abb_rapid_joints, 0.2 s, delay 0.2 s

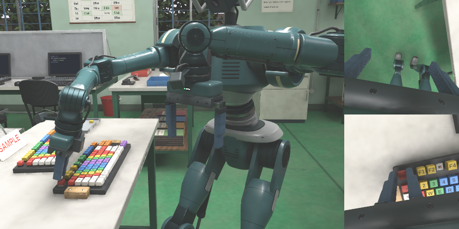R joints 82 20 -91 62 -110 85 -81, 612 -174 852, 16 -21 -96, -82 -57 -1, 19. L joints 97 39 -87 88 -85 98 -130, 509 193 998, 0 0 -100, 0 -100 0, 110. Torso joints 354. Base. Camera 1074 595 1224, -75 -61 -25, -63 78 -2
T_ROB_R: MoveAbsJ [82.0,19.9,-90.5,61.9,-110.4,85.3,-81.2], vmax, fine, tool0;
T_ROB_R: g_MoveTo 18.9;
T_ROB_L: MoveAbsJ [97.2,38.6,-86.7,87.9,-84.6,98.0,-130.1], vmax, fine, tool0;
T_ROB_L: g_MoveTo 110.0;
Set_torso [354.5];
Set_base [0.0,0.0,0.0];

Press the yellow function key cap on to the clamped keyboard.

T_ROB_R: MoveAbsJ [83.6,29.1,-90.9,76.0,-110.9,88.2,-76.9], vmax, fine, tool0;
T_ROB_R: g_MoveTo 26.9;
Set_base [-0.1,0.0,0.0];
